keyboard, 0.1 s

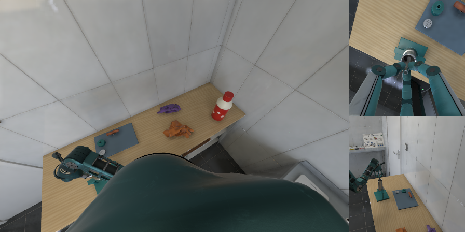R -469 653 92, -24 97 6, 88 19 44, 5, tips 0 -12 152, 10 6 153, -8 5 152. Base. Camera 923, 0 84 55, 100 0 0

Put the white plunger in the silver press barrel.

> f7 x5
